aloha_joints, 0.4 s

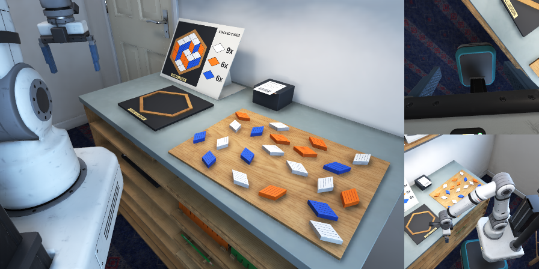R joints -4 6 129 0 45 4, 429 22 238, 0 0 -100, 0 -100 0, 110. Torso joints 530. Base. Camera -319 -273 466, 84 -7 -54, -10 -100 -2
[-0.062, 0.105, 2.244, -0.004, 0.794, 0.065, 1.00, 0.530, 0.000, 0.000, 0.000]

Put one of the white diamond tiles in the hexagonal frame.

[-0.060, 0.104, 2.245, -0.004, 0.793, 0.062, 1.00, 0.530, -0.001, 0.001, -0.133]
